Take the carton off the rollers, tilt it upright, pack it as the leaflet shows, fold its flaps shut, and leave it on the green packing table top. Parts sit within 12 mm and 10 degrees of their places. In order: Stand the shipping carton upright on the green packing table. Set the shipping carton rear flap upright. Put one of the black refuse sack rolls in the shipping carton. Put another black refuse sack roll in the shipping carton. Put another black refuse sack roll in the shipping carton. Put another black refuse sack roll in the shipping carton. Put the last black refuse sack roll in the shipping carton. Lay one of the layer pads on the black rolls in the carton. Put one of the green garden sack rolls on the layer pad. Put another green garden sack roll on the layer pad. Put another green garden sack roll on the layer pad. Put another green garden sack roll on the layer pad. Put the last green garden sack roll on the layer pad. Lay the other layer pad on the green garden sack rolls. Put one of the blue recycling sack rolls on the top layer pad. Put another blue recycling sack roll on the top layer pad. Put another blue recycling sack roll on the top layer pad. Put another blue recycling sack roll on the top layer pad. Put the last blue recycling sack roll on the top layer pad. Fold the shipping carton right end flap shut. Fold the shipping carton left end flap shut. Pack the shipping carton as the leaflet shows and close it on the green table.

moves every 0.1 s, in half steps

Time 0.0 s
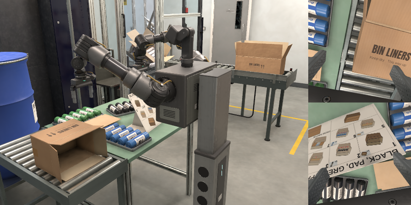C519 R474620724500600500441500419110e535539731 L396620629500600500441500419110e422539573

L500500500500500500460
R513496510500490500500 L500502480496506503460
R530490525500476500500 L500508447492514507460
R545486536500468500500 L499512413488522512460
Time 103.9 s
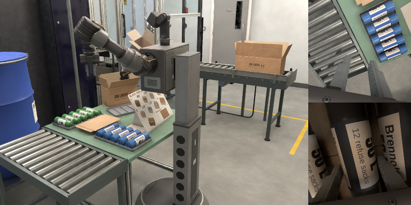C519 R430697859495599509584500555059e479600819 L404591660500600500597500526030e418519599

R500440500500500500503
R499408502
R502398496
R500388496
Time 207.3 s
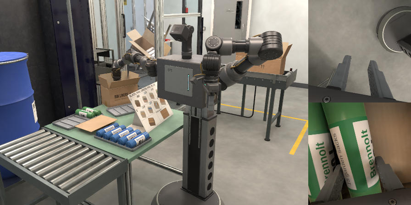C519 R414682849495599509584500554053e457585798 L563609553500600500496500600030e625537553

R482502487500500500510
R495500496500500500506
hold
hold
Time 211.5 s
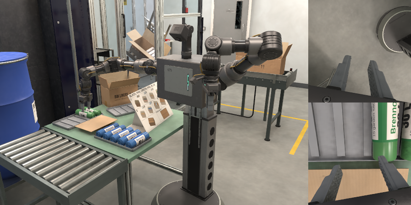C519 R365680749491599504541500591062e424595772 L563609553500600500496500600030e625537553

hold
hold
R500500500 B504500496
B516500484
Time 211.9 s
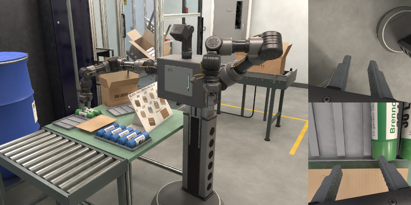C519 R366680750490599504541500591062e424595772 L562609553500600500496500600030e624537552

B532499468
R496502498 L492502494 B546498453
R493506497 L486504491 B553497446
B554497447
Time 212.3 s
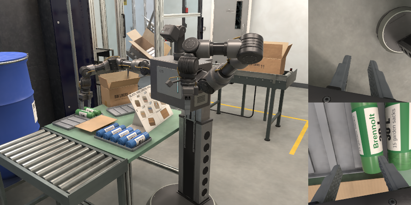C519 R362680761491599506553500585062e423594776 L530610539500600500510500600030e597537534

B545498456
B532499469
B515500486
R506494501 L512498503
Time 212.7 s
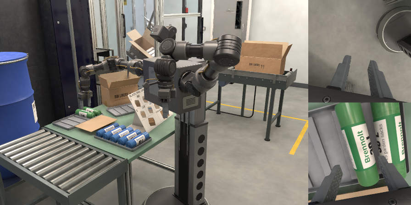C519 R361680768492599506559500581062e423594778 L512609535501600500517500599030e573537522

hold
hold
hold
hold
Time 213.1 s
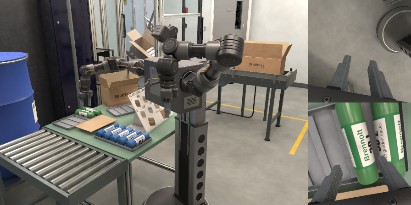C519 R361680768492599506559500581062e423595778 L513609535500600500517500599030e574537522

hold
hold
hold
hold
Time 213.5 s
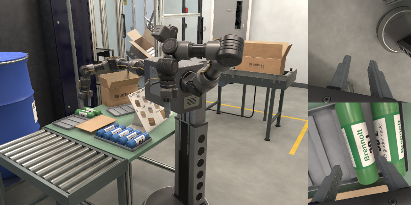C519 R361680768492599506559500581062e423595778 L513609535500600500517500599030e574537522

hold
R499532502500498500500
R501562503
R504578502500496500500
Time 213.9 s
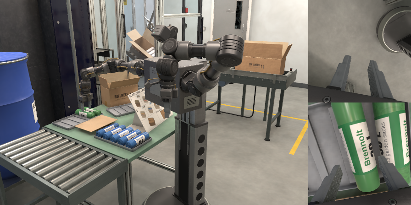C519 R361688768492599506558500581062e422598777 L513609535500600500517500599030e574537522

R501570503
R499554502
R500534500
hold
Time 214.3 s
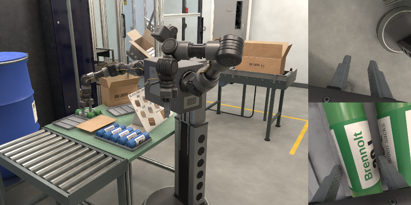C519 R361697768492599506557500582062e422605776 L513609535500600500517500599030e574537522

R501504498
R500500500
R500500500500500500460
R500500500500500500460
R500500500500500500460
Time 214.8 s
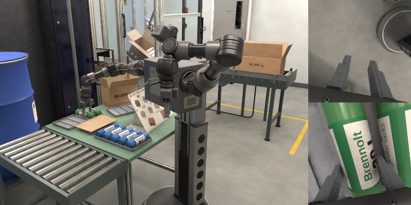C519 R361698768491599506557500582054e422606776 L513609535500600500517500599030e574537522

R500500500500500500490
R500500500500500500490
R500500500500500500490
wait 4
R500476500
R500448500
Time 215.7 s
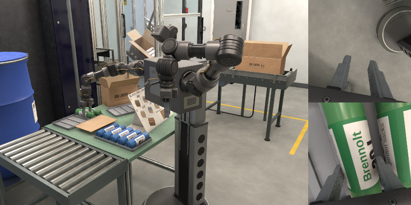C519 R361695768491599506557500582053e422605776 L513609535500600500517500599030e574537522

R503416504
R509400509
R519396525500504500500
R531400539500506500500
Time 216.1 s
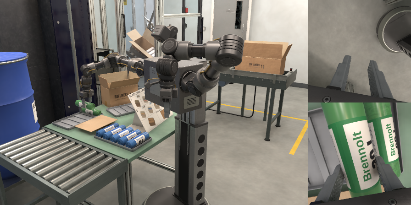C519 R363676772491599507559500581053e424588779 L513609535500600500517500599030e574537522

R540406552500506500500
R543408555498506499500
R544410556498508499500
R544412556500508500500
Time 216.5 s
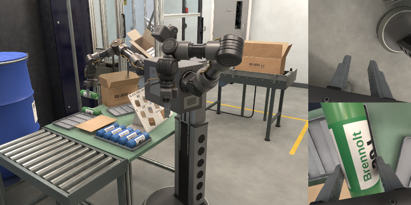C519 R372658782492599506562500578053e433564780 L513609535500600500517500599030e574537522

R544412556500508500500
R544414556501506498500e553442505
R544414558501508498500
R545418561500508500500
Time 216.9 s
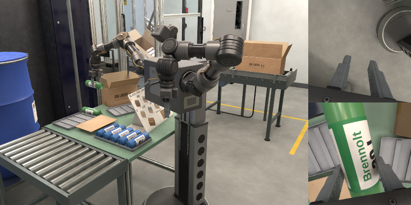C519 R381641794492599507566500575053e444552782 L513609535500600500517500599030e574537522

R549426565500508500500
R553432571500508500500
R558444575501510498500
R561456582503510499500
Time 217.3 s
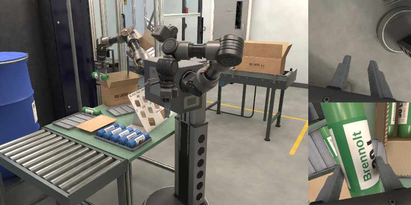C519 R392628808493600507571500570053e453543781 L513609535500600500517500599030e574537522

R567470584502512501500
R568482587500512500500
R568490587500512500500
R568496587501510498500
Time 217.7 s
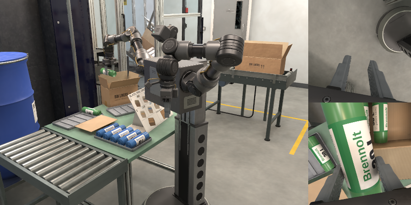C519 R406625826493599507576501565053e460542783 L513609535500600500517500599030e574537522

R569498589502512501500
R569498589502512501500
R568496587500512500500
R567496584501510498500
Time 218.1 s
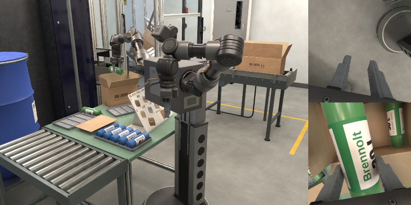C519 R418625841493599508581501559053e463545785 L513609535500600500517500599030e574537522

R560498579503510499500
R551498566503508499500
R531498539
hold
